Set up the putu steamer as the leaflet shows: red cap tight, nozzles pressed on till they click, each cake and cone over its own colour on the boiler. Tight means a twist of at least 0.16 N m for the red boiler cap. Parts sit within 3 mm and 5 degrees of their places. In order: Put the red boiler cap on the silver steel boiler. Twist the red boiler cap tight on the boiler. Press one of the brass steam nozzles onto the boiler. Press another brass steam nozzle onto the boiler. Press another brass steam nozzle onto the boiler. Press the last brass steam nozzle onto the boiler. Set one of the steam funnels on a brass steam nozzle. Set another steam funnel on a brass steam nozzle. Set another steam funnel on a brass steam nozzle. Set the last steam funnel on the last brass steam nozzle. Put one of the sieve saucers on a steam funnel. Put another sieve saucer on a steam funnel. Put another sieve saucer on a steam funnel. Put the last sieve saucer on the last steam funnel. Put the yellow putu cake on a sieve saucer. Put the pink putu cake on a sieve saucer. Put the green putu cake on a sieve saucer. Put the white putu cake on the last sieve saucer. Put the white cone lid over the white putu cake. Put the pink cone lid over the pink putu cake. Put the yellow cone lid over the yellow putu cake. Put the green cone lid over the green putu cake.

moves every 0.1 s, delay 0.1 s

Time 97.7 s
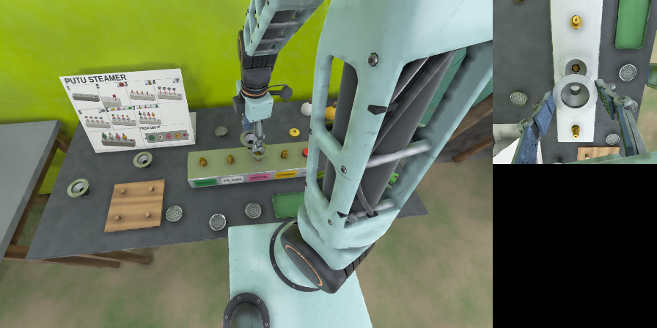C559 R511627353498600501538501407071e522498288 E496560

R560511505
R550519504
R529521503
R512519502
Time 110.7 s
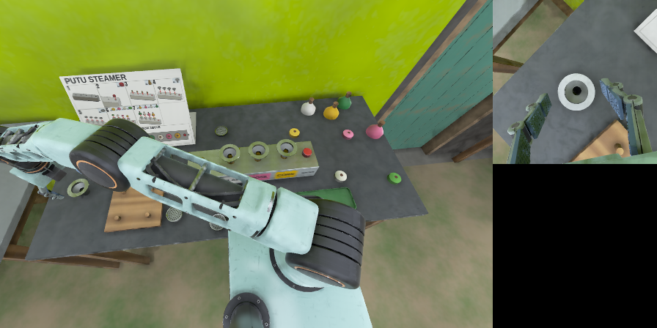C559 R347659325473596510539501592088e448569297 E496560

R500507501
R500514500
R500519500
R500519500
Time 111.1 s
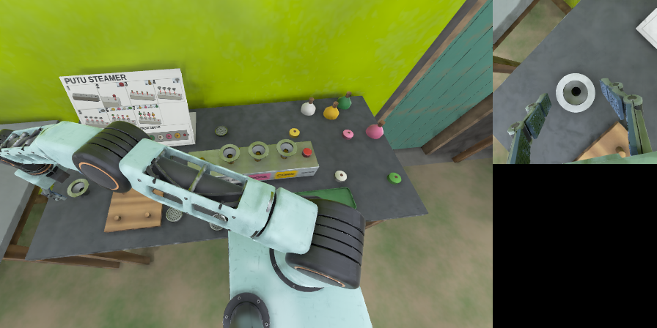C559 R347664325473596510539501592088e448572297 E496560

R499514500
R499509500500500500479
hold
hold
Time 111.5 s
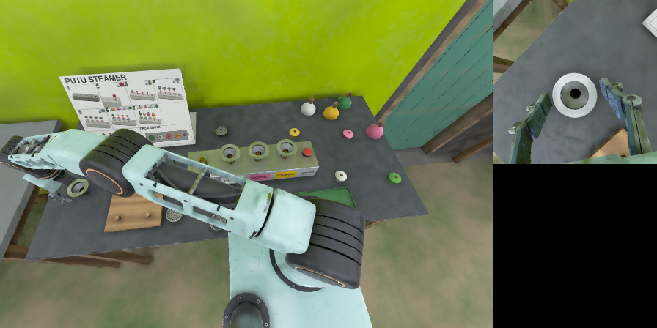C559 R347669325473596510539501592077e447575297 E496560

hold
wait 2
R500499500500500500496
R501490499
R501478499
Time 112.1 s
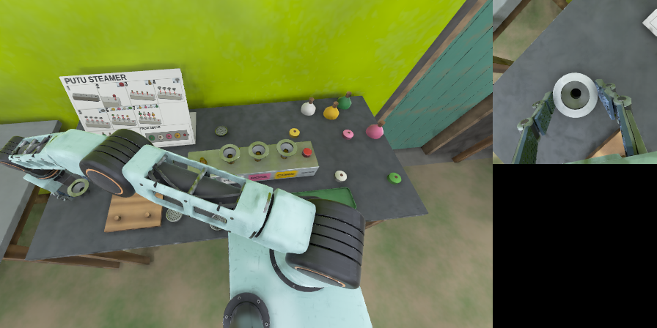C559 R347668325473596510539501592071e447574297 E496560

R505462501
R511451503
R522446506
R533450508
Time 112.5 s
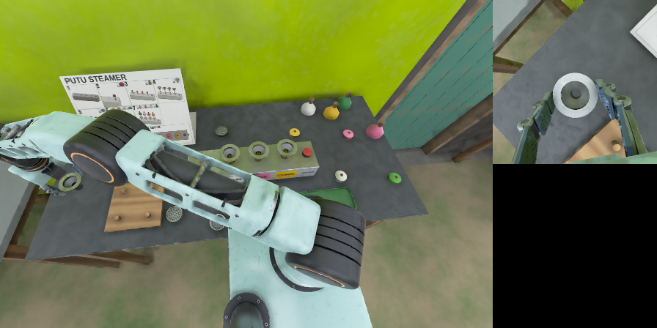C559 R350651326472595511539501592071e453555298 E496560

R545459509
R553472510
R558484510
R561493510
